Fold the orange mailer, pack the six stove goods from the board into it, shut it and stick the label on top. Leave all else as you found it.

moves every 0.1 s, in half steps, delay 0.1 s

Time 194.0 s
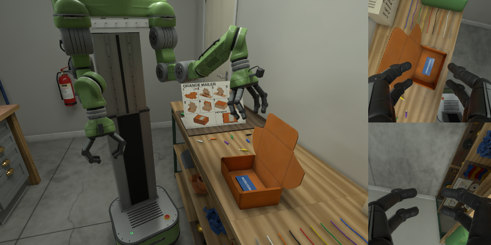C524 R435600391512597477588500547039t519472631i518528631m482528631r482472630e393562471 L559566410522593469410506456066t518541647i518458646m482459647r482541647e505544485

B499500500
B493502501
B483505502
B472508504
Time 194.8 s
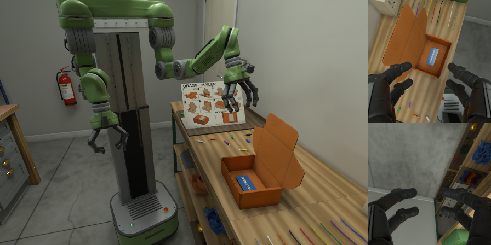C524 R432600413513597477587500549039t519472631i518528631m482528631r482472630e389562493 L556566435522593469411506454066t518541647i518458646m482459647r482541647e501544508

B435518508
B433518509
B432519509
B433519509
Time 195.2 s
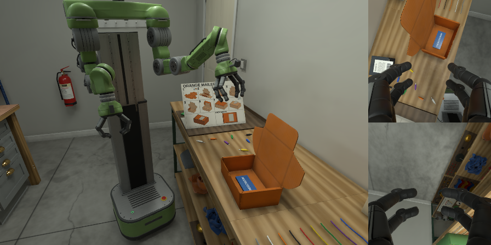C524 R429600441513597478586500551039t519472631i518528631m482528631r482472630e383562519 L552566466523593470413506452066t518541647i518458646m482459647r482541647e495544538

B436518508
B440516507
B446515507
B452513506
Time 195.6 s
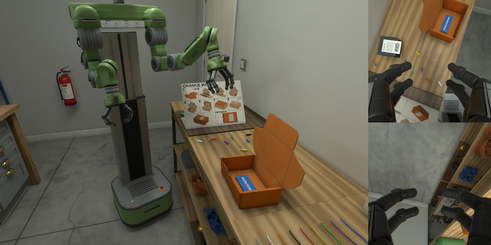C524 R425600468514596477585500553039t519472631i518528631m482528631r482472630e378562544 L547566495524593470414506450066t518541647i518458646m482459647r482541647e489544565

B461511505
B471508504
B481506503
hold
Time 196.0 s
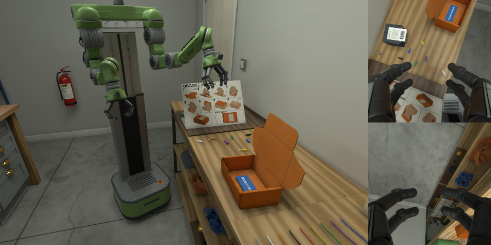C524 R422600481514596477584500554039t519472631i518528631m482528631r482472630e374562556 L544565510524592470414506449066t518541647i518458646m482459647r482541647e485544579

hold
hold
hold
hold
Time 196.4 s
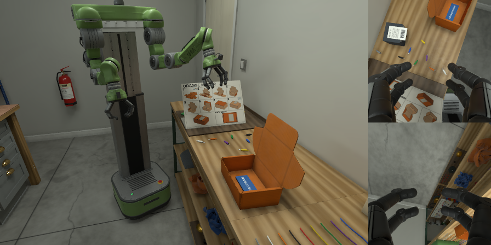C524 R423601480514597478584500554039t519472631i518528631m482528631r482472630e374562557 L545566508524593471414506449066t518541647i518458646m482459647r482541647e485544579

hold
hold
hold
hold
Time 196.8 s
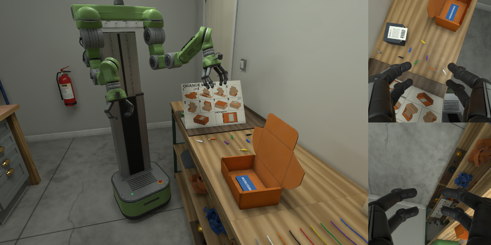C524 R422600481514596478584500554039t519472631i518528631m482528631r482472630e374562557 L544565510524592471414506449066t518541647i518458646m482459647r482541647e485544580

hold
hold
L536500540500486500500t500505500i500495500m500495500r500505500
L574500581499472502500t500511500i500490500m500490500r500510500
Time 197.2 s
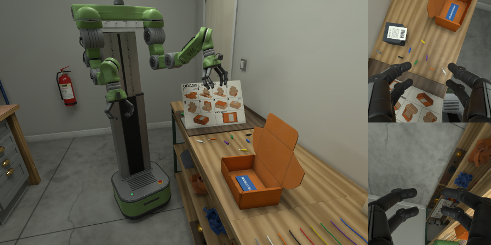C524 R423601480514597478584500554039t519472631i518528631m482528631r482472630e374562557 L547566511525593472416506446068t518542647i518458646m482458647r482542647e486544580

L591498603496466502500t500515500i500485500m500485500r500515500
L589496605496466502500
L583494603499466502500
L576490601500466500500e533494530
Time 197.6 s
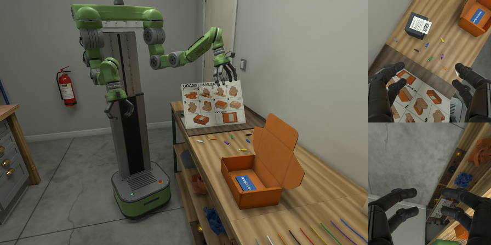C524 R423600481514597478584500554039t519472631i518528631m482528631r482472630e374562557 L566566533529593476431503427096t518556647i518444647m482444647r482556647e493542588

L566490604500466500500t500501500e528498534
L559490612497466501500e525498540
L556488619497466501500e523496541
L556490624498466499500e525496540
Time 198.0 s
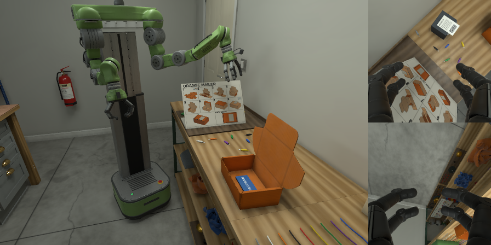C524 R423600480514597478584500554039t519472631i518528631m482528631r482472630e374563557 L580564555533593482451501413098t518557647i518443646m482444647r482557647e498542596

L553490622500466500500e526494538
L546492617499466502500
L535494620499466502500
L524494625499466502500
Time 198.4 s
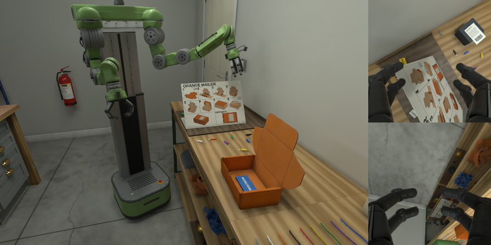C524 R423600481514597478584500554039t519472631i518528631m482528631r482472630e374562557 L591563581535593490474499404098t518557647i518443646m482444647r482557647e503540605

L512498629499466502500
L506502627499466502500
L502502627498466503500
L497506624498468506500
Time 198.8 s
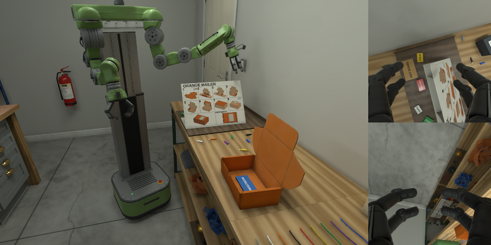C524 R423600481514597478584500554039t519472631i518528631m482528631r482472630e374562557 L593563607535594496498497400098t518557647i518443646m482444647r482557647e503539615

Re501498498 L495526618499470509500e507508540
L494552606500472512500
L492588576500478514500
L491612544501488517500
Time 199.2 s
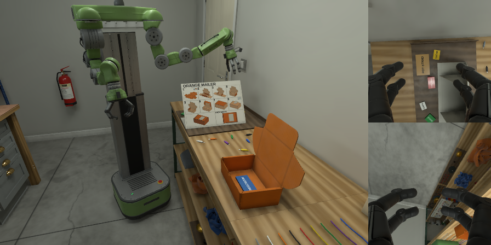C524 R423600481514597478584500554039t519472631i518528631m482528631r482472630e374562557 L593574629527596501518497402098t518557647i518443646m482444647r482557647e505542622

L491628518500494519500
L494626506497498519500
L492626502497500519500
L492624502500502519500
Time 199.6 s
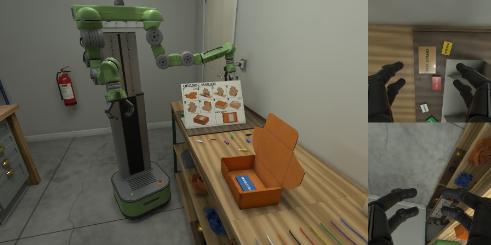C524 R423600481514597478584500554039t519472631i518528631m482528631r482472630e374562557 L591601632512599501521498402098t518557647i518443646m482444647r482557647e508548624

L492624502498500518500
L492616502499500516500
L492574502499500509500
Le507514500
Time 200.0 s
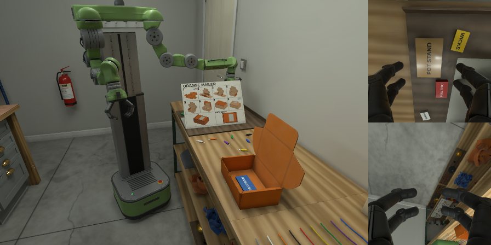C524 R423600481514597478584500554039t519472631i518528631m482528631r482472630e374562557 L590624632499600500521500402098t518557647i518443646m482444647r482557647e514551625

L497498498
hold
hold
hold
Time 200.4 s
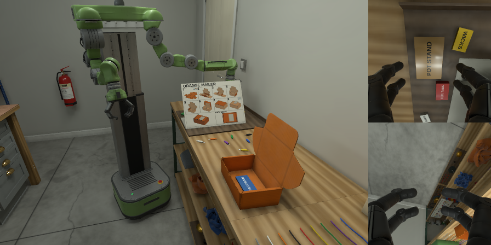C524 R422600481514597478584500554039t519472631i518528631m482528631r482472630e374562557 L589624632500600500521500402098t518557647i518443646m482444647r482557647e513552624

hold
L500498500
hold
hold
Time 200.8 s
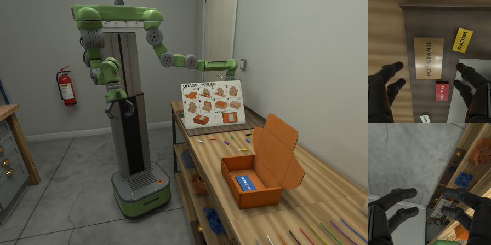C524 R423600481514597478584500554039t519472631i518528631m482528631r482472630e374562557 L590624632500600500521500402098t518557647i518443646m482444647r482557647e514552624

L496496500
hold
L497518501
L499558502500498500500
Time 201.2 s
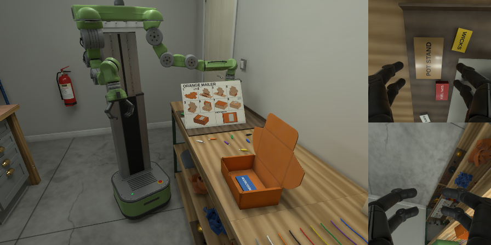C524 R423600481514597478584500554039t519472631i518528631m482528631r482472630e374562557 L590625632501600500521500402098t518557647i518443646m482444647r482557647e514553624

L501586503
L501588503500498500500
L499568502
L497544501
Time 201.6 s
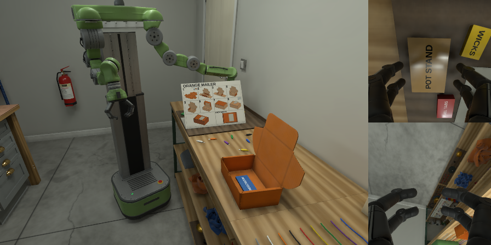C524 R423600481514597478584500554039t519472631i518528631m482528631r482472630e374562557 L590642632499600500522500402098t518557647i518443646m482444647r482557647e518555625

L497520498
L496506500
hold
hold
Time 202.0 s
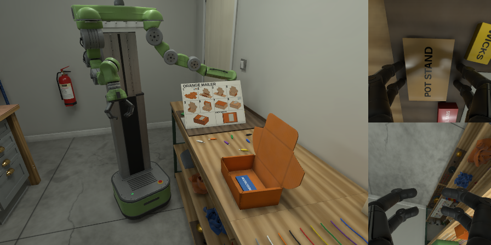C524 R422600481514597478584500554039t519472631i518528631m482528631r482472630e374562557 L590644632500600500522500402098t518557647i518443646m482443647r482557647e518556625

hold
L497504501t500494500i500506500m500505500r500495500
L497506501
Lr500494500
L496506500i500506500m500506500r500494500
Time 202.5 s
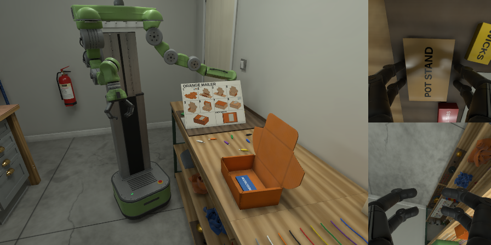C524 R423600481514597478584500554039t519472631i518528631m482528631r482472630e374562557 L591644632500600500522500402088t518552647i518447646m482445646r482554646e519555625

Li500506500r500494500
Li500506501m500506501r500493501
Lt500498500i500501501m500506501r500493501
Lt500497500m500506501r500493501
hold
Lt500498500m500505500
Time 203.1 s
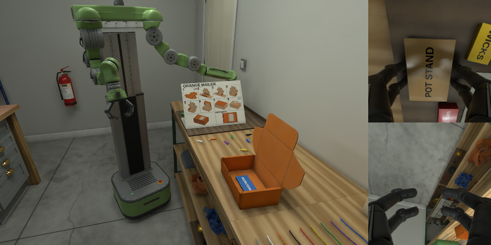C524 R423600481514597478584500554039t519472631i518528631m482528631r482472630e374562557 L591644632500600500522500402085t518549647i518448647m482448647r482551646e519555625

Lt500498500m500505500r500494500
Lt500498500m500501500
Lt500502500
Lm500499500r500494501
hold
Lr500494501
Li500501500
hold
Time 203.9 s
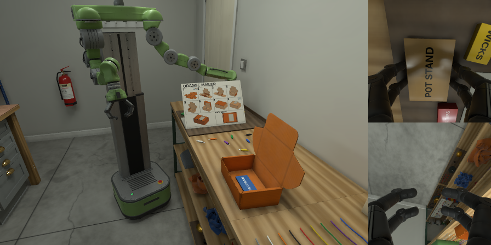C524 R423600481514597478584500554039t519472631i518528631m482528631r482472630e374562557 L591644632500600500522500402087t518550647i518448646m482448646r482548646e519556625

hold
Lt500498500i500503500m500504500r500497500
Lt500494500i500509500m500509500r500491500
Lt500490500i500515500m500515500r500485500
Lt500490500i500516500m500516500r500483500
Li500514501
hold
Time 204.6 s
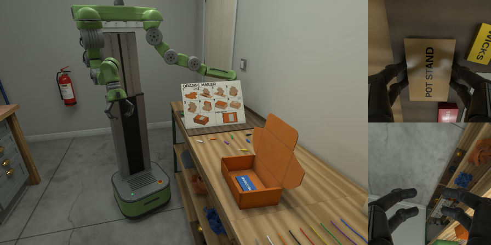C524 R423600481514597478584500554039t519472631i518528631m482528631r482472630e374562557 L591644632500600500522500402081t518547647i518451647m482451646r482547646e519556625

Li500513500
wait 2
L496502500
L496496500
L496490500
L496484500
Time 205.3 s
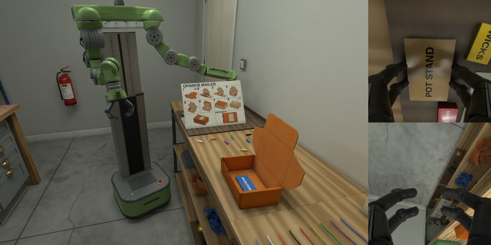C524 R423600481514597478584500554039t519472631i518528631m482528631r482472630e374562557 L590644632500600500522500402080t518547647i518451647m482451646r482547647e518556625

L496478502
L492476502
L489474498
L481478493e479512496
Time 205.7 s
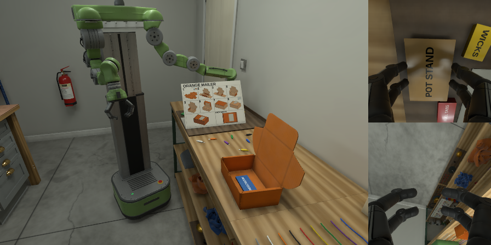C524 R423600481514597478584500554039t519472631i518528631m482528631r482472630e374562557 L590640632500600500522500402080t518547647i518451647m482451646r482547647e516556625

L467484488e462528492
Re500500500 L451492483e448532488
L441498481
L439500480
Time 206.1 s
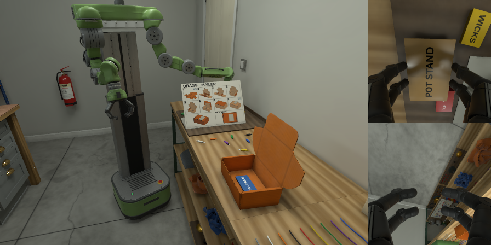C524 R423600481514597478584500554039t519472631i518528631m482528631r482472630e374562557 L581638629501600500522500402080t518547647i518451647m482451646r482547647e505562623

L440500478
L445498474
L446498470
L448500467
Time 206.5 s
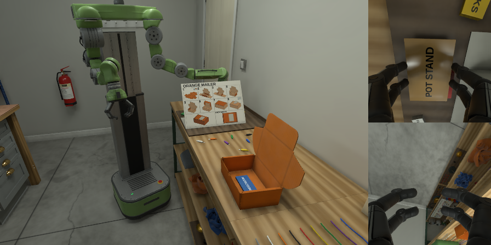C524 R423600481514597478584500554039t519472631i518528631m482528631r482472630e374562557 L570638624501600500522500402080t518547647i518451647m482451646r482547647e493567620

L456502462
L464502460
L476506470
L485512483
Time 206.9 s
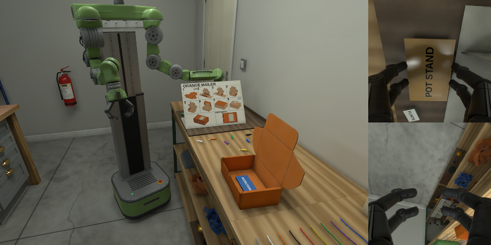C524 R423600481514597478584500554039t519472631i518528631m482528631r482472630e374562557 L562639616500600500522500402080t518547647i518451647m482451646r482547647e486569618

L493508493
L496504500
hold
hold
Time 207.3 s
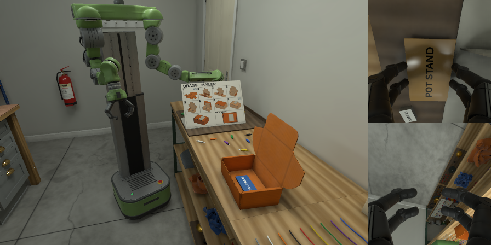C524 R423600481514597478584500554039t519472631i518528631m482528631r482472630e374562557 L562640615500600500522500402080t518547647i518451647m482451646r482547647e485569617

Lt500494499i500510500m500511500r500489499
Lt500498500i500503500m500504500r500496500
Lt500501500i500499500m500499500r500501500
Lt500501500r500501500
Lt500502500i500498500m500498500r500502500
Lt500502500i500497500m500498500r500502500
Lt500504500i500496500m500496500r500503500
Lt500503500i500498500m500497500
Lr500503500
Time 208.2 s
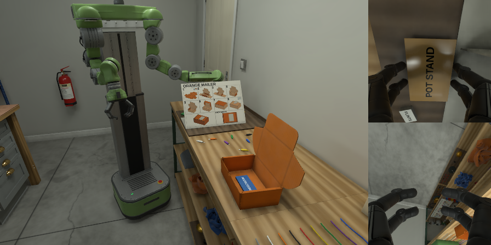C524 R423600481514597478584500554039t519472631i518528631m482528631r482472630e374562557 L561640615500600500522500402089t518552647i518447647m482447646r482551647e485569617

hold
hold
L498500499
L498504499
hold
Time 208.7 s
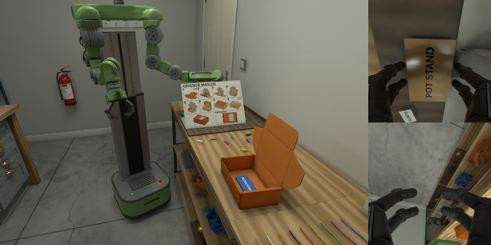C524 R423600481514597478584500554039t519472631i518528631m482528631r482472630e374562557 L562641615500600500522500402090t518553647i518447647m482446646r482553647e486569617

hold
hold
Lt500494500i500505500m500506500r500495500
hold
Li500505500m500506500r500495500
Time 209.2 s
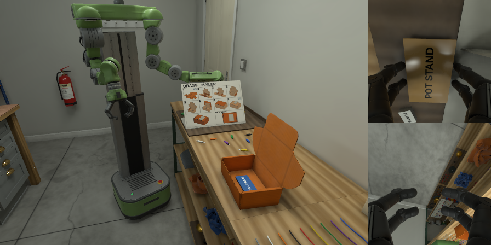C524 R423600481514597478584500554039t519472631i518528631m482528631r482472630e374562557 L562641615500600500522500402084t518549647i518449646m482450646r482550646e485569617

Lt500503500i500505500m500501500r500495500
Li500501500r500499500
Lt500496500i500510500m500511500r500490500
Lt500487500i500521499m500522499r500479499
Lt500481499i500529497m500529497r500471497
Lr500471497
Li500526497
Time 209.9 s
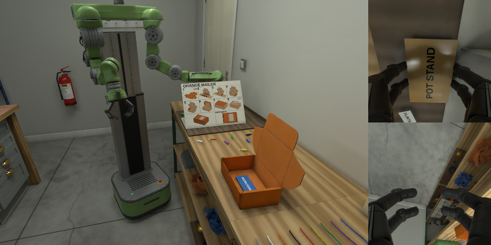C524 R423600481514597478584500554039t519472631i518528631m482528631r482472630e374562557 L562641615500600500522500402079t518549647i518453647m482453646r482548647e485569617

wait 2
L498490499
L497480501
L499464502
L498448503
